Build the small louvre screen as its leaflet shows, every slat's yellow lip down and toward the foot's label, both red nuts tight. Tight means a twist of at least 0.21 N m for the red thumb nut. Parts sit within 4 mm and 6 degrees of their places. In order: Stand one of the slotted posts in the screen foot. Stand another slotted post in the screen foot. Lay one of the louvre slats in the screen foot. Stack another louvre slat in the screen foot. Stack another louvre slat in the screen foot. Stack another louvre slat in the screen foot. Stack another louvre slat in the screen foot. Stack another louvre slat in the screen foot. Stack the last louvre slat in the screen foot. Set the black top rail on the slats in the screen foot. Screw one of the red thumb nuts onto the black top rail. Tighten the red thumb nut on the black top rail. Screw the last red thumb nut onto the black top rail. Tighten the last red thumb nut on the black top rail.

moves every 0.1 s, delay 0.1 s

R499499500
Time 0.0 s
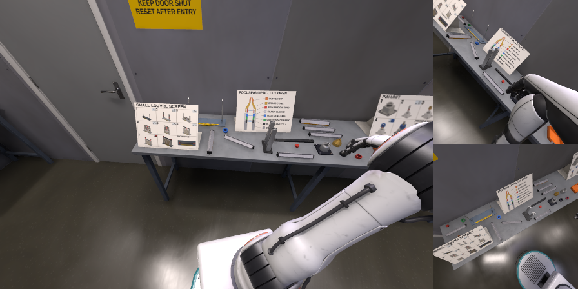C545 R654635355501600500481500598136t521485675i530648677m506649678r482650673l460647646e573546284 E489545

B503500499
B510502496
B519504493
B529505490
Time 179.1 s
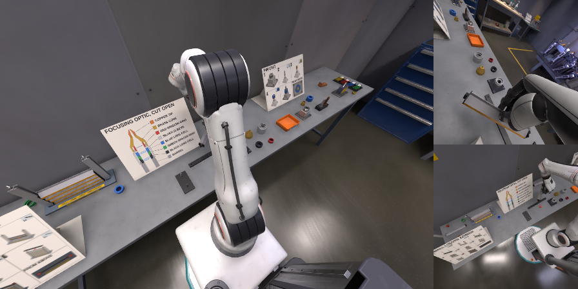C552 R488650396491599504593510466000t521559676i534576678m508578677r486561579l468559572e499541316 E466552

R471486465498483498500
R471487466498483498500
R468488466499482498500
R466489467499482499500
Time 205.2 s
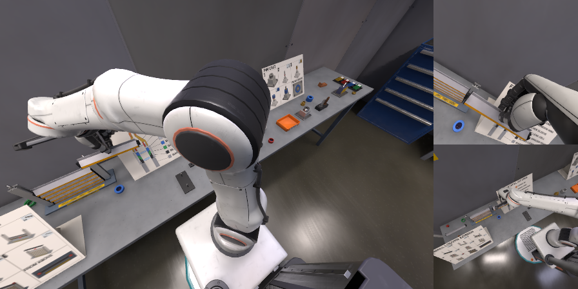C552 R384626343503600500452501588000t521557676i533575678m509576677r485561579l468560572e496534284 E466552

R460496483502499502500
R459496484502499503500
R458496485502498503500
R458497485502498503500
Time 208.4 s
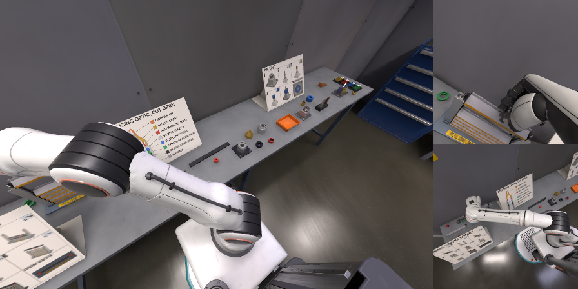C552 R328635329497599511449489585000t521557676i533575678m509576677r485561579l468560572e454557285 E466552

R502503499
R501504499
R501504499
R502503499
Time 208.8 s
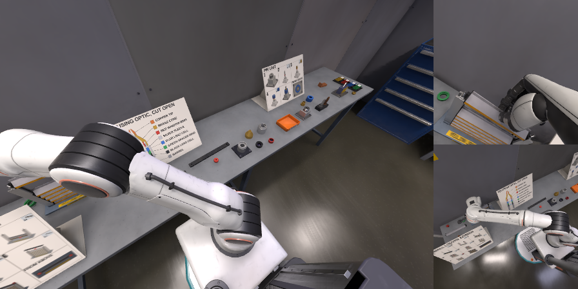C552 R328637328496599511449488585000t521557676i533575678m509576678r485561579l468560572e453557285 E466552

R502502499
R501501500
hold
hold
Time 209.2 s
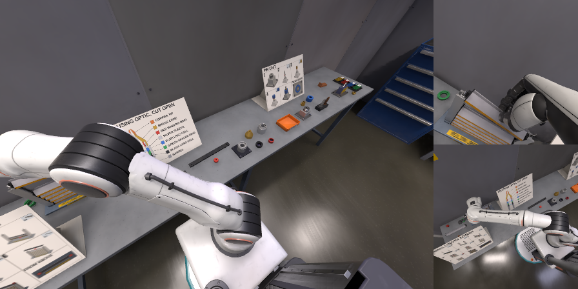C552 R328638329496599511449488585000t520557676i533574678m509576677r485561579l468560572e453557285 E466552

R501499499
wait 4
R502499500
hold
R503499501
R503498501501500499500
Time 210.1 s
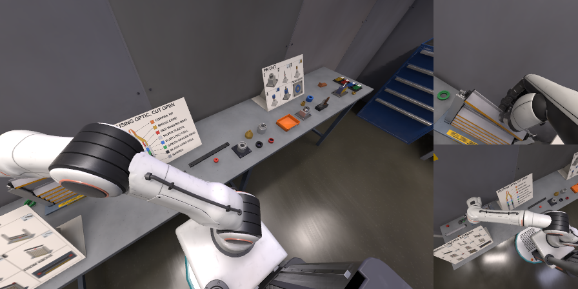C552 R328638329496599511449488585000t520557676i533574678m509576677r485561579l468560572e453557285 E466552

R503498501501500498500
R501499500501500498500
R501500500501500498500
R500500500501500497500
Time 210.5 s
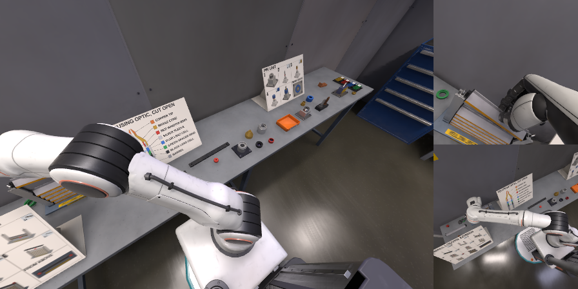C552 R329638329498599512449489585000t520557676i533574678m509576678r485561579l468560572e452558285 E466552

R500499499502500497500
R500499499502500497500
R500499499501500497500
R500500499501500497500
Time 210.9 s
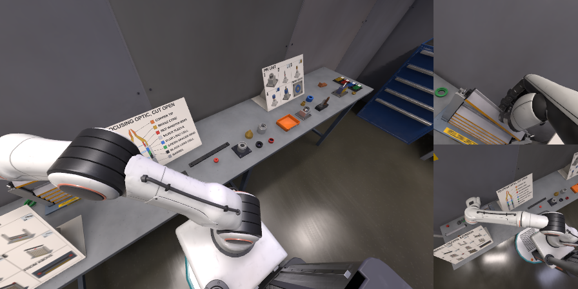C552 R328638329502599514449489585000t520557676i533574678m509576678r485561579l468560572e450560285 E466552

Rt504518494m499491495
R501499498
R501499499
hold
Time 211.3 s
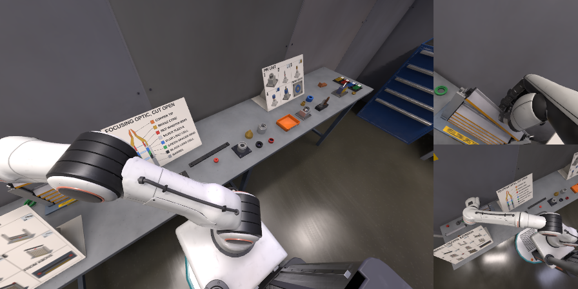C552 R328638329504599515448490585000t521557676i533574678m508576677r485561579l468560572e449561284 E466552

hold
hold
R502499499
hold
R503498500
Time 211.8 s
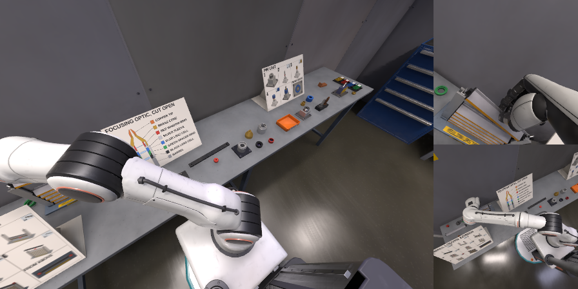C552 R328638328504599515448490585000t521557676i533574678m508576677r485561579l468560572e449561284 E466552

R504499501
R504499502
R504499502
R503498501500500499500
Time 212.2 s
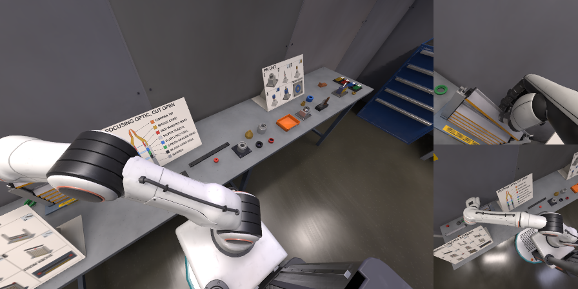C552 R329639329504599515448490585000t521557676i533574678m508576677r485561579l468560572e450561284 E466552

hold
R503498501
hold
hold
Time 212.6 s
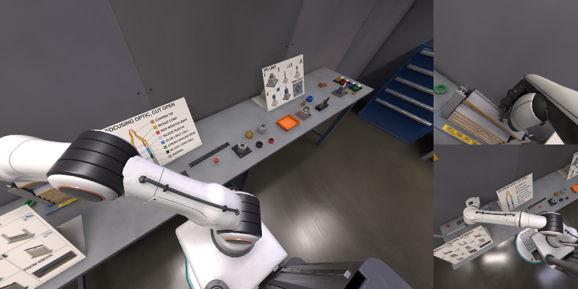C552 R329638329505599515448490585000t521557676i533574678m508575677r485561579l468560572e450560285 E466552

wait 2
R503500500500500501500
R503502500t502518493i499491496m500492496
R503502501499500502500
R502503501498500502500
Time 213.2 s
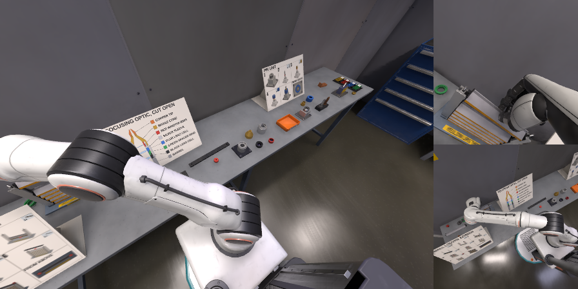C552 R329639329503599514448490585000t521557676i534574678m509575677r485561579l468560572e451560285 E466552

R502503500498499502500
R501504499
R500503499499500502500
R500502498500500501500
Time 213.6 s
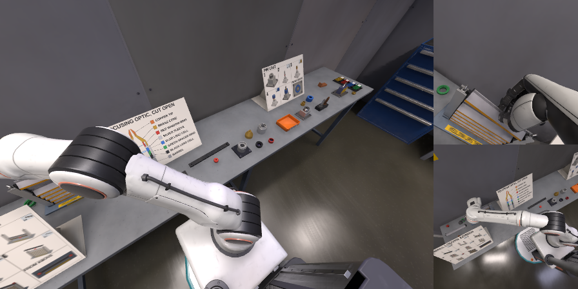C552 R329641329501599512448490585000t521557676i535574678m509575677r485561579l468560572e451559285 E466552

R500501498
R499502498
R499504499500500500500
R499504498
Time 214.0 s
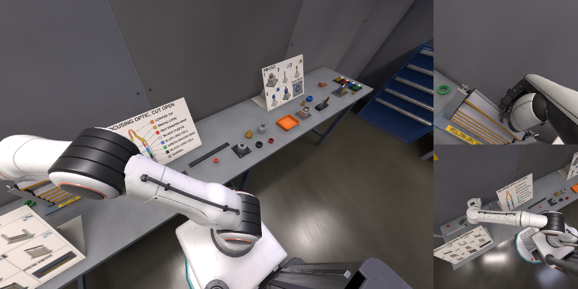C552 R328643329501599512448490585000t521556676i534574677m509575677r485561579l468560572e450560285 E466552

R498503497
R498501497
R499500496
R499500497
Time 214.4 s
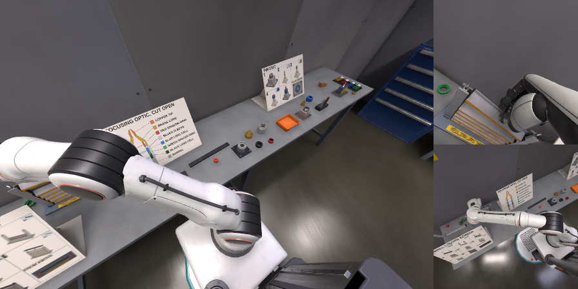C552 R328645329501599512448490585000t520556676i534574677m509575677r485561579l468560572e449561285 E466552

hold
Rt505519494m499493497
R499499497
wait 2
R499498497500499499500
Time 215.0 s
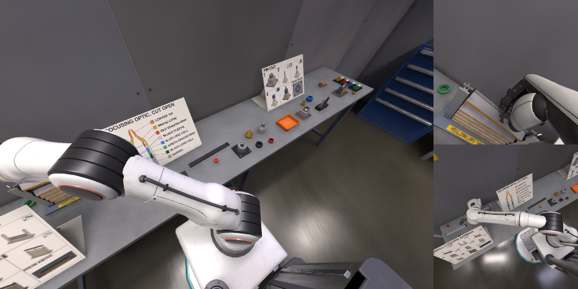C552 R328645329501599512448490585000t520557676i534574677m508575677r485561579l468560572e449561285 E466552

R499498497501499499500
R500498497501500499500
R500497497501500498500
R500497498502500497500
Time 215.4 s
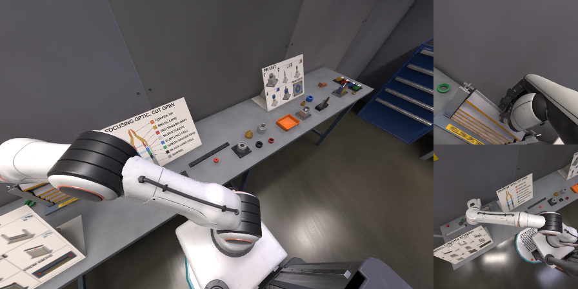C552 R328645329503599513448490585000t520557676i534574678m508575677r485561579l468560572e449561285 E466552

R500497497502500497500
R499496497502500497500
R499496498502500497500
R499497498
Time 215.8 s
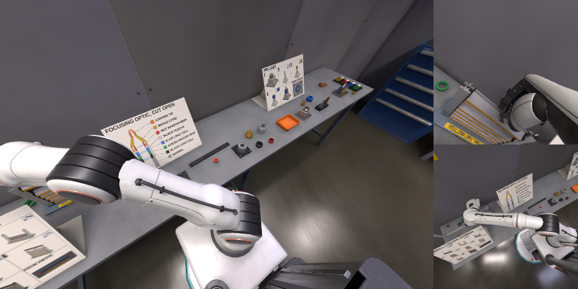C552 R328643328508598516448490585000t520557676i535574678m508576677r485561579l468560572e447564284 E466552

R500498499501500499500
Rt506519493i497491497
hold
hold
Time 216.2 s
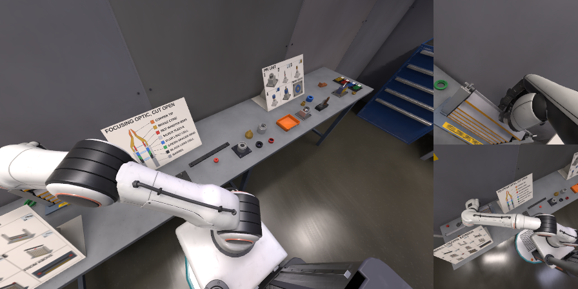C552 R328643328510598518448490585000t521557676i534574678m508576677r485561579l468560572e445565284 E466552

Rt503510497i499495498m500496498
Rt499500500i501500500m500499500
Rt500499500i500501500m500501500
Rt500499500i500502500m500502500
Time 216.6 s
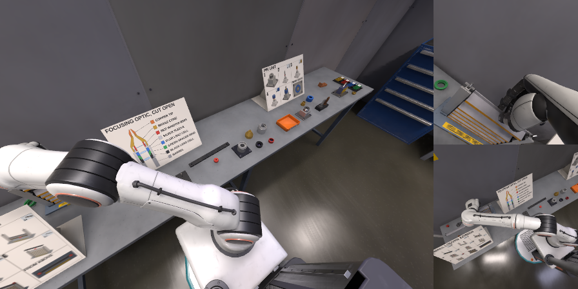C552 R328643328510598518448490585000t520555677i535575678m508576678r485561579l468560572e446565284 E466552

R501498500t500499500i500502500m500503500
Rt500498500i500503500m500503500
Rt501493500i500508500m500507500r500498506l501497504
Ri499508500r500498505l502495505
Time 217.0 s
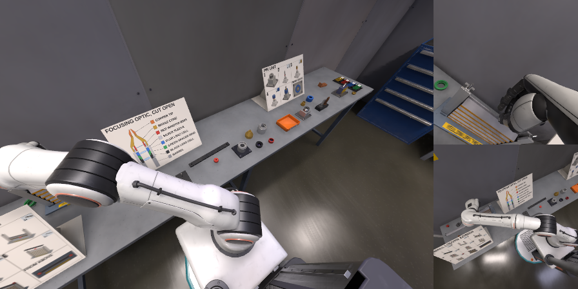C552 R327643328510598518448490585007t520552677i535579678m508581678r485560581l469559573e445566284 E466552

Rr500497509l501498505
Rr500500506l500499503
Rm501500500r500501505l500500502
Rr500500503l501500502
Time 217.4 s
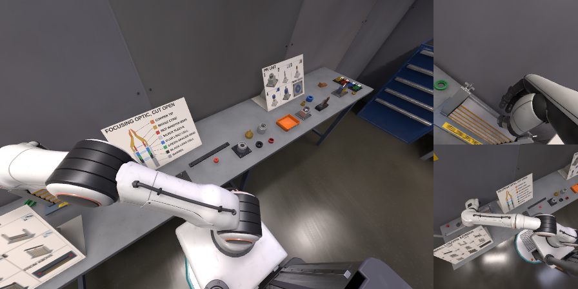C552 R328643328510598518448490585016t521548677i534585678m509585678r486559590l469556579e445566284 E466552

Rr500499504l501500502
Rr500499502l501500502
Rr500499502l501500502
Rl501500503
hold
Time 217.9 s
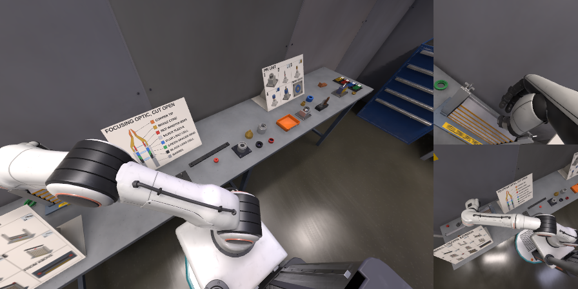C552 R328643328510598518448490585016t521548677i534585678m509585678r486557594l470556583e445566284 E466552

Rl500500502
hold
R503499500
hold
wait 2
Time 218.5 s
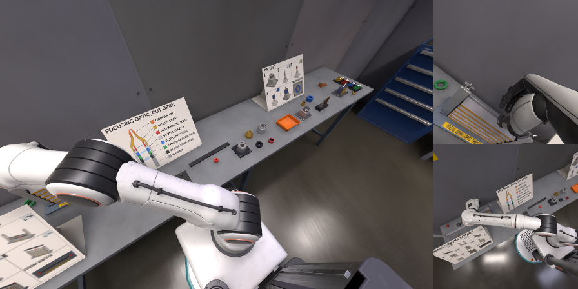C552 R328643328510598518448490585016t521548677i534585678m509585678r486557594l469556584e446565284 E466552

R502497500499500500500
R503496499
R503493497498501501500
R503489495497502502500
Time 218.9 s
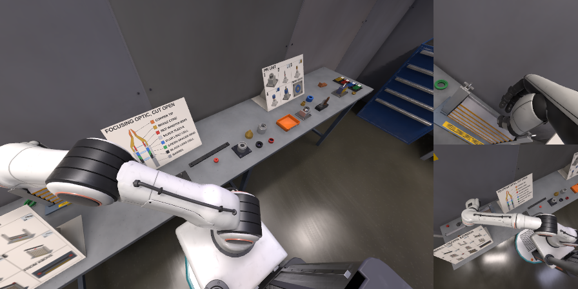C552 R328642328510598516448491585016t521548677i534585678m509585678r486557594l469556584e446565284 E466552

R503484494496502502500
R504482493495502502500
R504482493495502502500
R504482494495502502500
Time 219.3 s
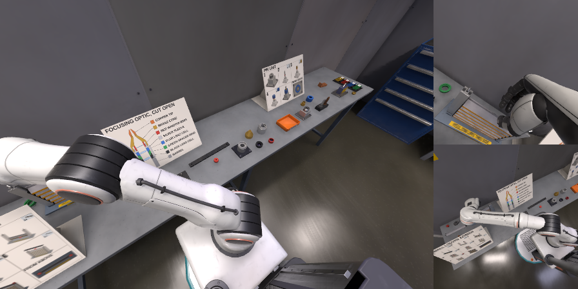C552 R329635325507599509451496587016t521548677i534585678m509585678r486557594l469556584e449562284 E466552

R504485495495502502500
R503488496496502502500
R502491497498501501500
R501495498
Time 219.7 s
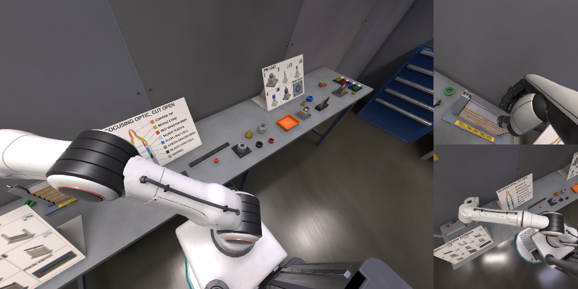C552 R330630323504600503453499588016t521548677i534585678m509585678r486557594l469556584e450560284 E466552

R501497499499500500500
hold
hold
R502499500
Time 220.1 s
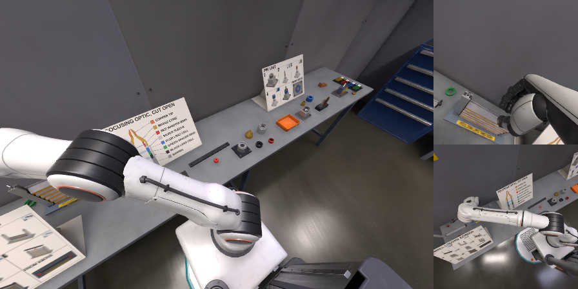C552 R330630322505600502453500588016t521548677i534585678m509585678r486557594l469556584e450560284 E466552

hold
R502499500
R503499500
R503499501 B500501500
B500502500
R503499501 B500502500
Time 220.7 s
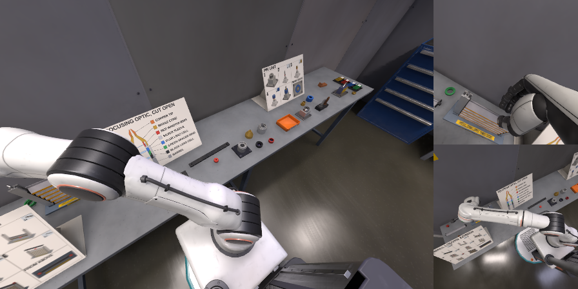C552 R330630323504600502453500588016t521548677i534585678m509585678r486557594l469556584e451559284 E466552

R504499501 B500502500
R504498501 B500503500
R504498501 B500504500
R504499501 B500504500
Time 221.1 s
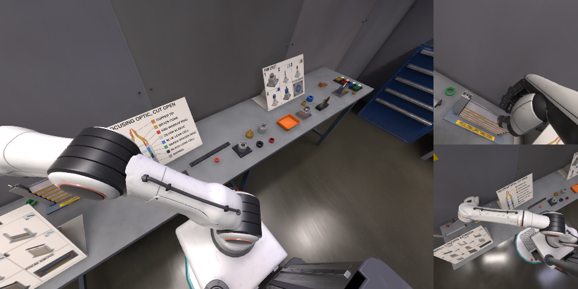C552 R331630323505600502453500588016t521548677i534585678m509585678r486557594l469556584e452559285 E466552

R505499502 B500504500
R505498503 B500504500
R505498502 B500504500
R506499502 B500505500
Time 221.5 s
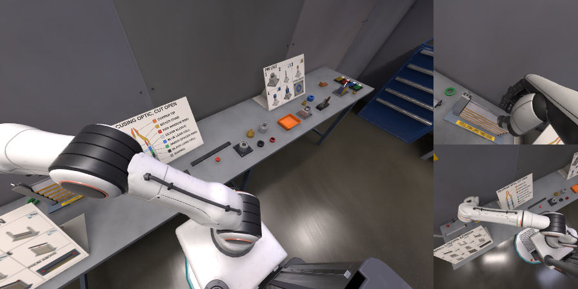C552 R332630325504600502453500588016t521548677i534585678m509585678r486557594l469556584e453558285 E466552

R507499503 B500506500
R506498503 B500506500
R507498503 B500506500
R508499504 B500507500
